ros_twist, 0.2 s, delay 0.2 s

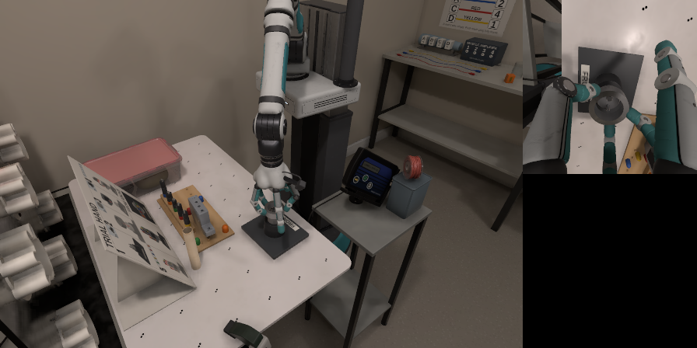R 399 463 111, 2 8 -100, 81 -59 -4, 51, tips 0 -35 146, 94 -30 144, 19 26 146, -20 27 146, -94 -30 144. Base. Camera 730 1063 743, -35 -72 -60, -89 46 -3

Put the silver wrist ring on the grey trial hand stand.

twist: {linear: {x: -0.001, y: -0.003, z: -0.024}, angular: {x: 0.00, y: 0.00, z: 0.00}}
gripper: {position: 0.037}
thumb: {thumb_x: 0.000, thumb_y: 0.000, thumb_z: 0.000}
index: {index_x: 0.000, index_y: 0.000, index_z: 0.000}
middle: {middle_x: 0.000, middle_y: 0.000, middle_z: 0.000}
ring: {ring_x: 0.000, ring_y: 0.000, ring_z: 0.000}
little: {little_x: 0.000, little_y: 0.000, little_z: 0.000}
cmd_vel: {linear: {x: 0.000, y: 0.000}, angular: {z: 0.00}}
